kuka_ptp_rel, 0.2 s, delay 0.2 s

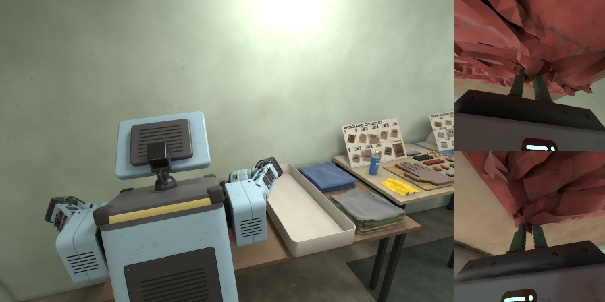R joints 108 40 -122 99 54 -49 79, 555 -237 34, 44 0 -90, 0 100 0, 16. L joints 107 46 -124 122 36 -61 98, 453 213 42, 48 0 -88, 0 100 0, 20. Torso joints 467. Base. Camera -570 -117 906, 91 -13 -40, -19 -98 -9

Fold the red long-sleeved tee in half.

R: PTP_REL {A1 2.29, A2 0.31, A3 -0.92, A4 1.86, A5 0.91, A6 -0.63, A7 0.55}
R: GRIP(25.6)
L: PTP_REL {A1 2.45, A2 0.38, A3 -0.81, A4 1.77, A5 1.26, A6 -0.50, A7 0.27}
L: GRIP(29.7)
